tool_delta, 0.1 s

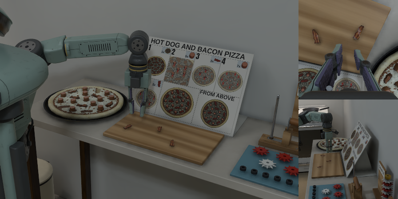R -24 639 1342, 0 100 0, -98 0 21, 27. Camera 711, 1 41 91, 100 -3 0

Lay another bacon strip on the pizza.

R517453506500500495500
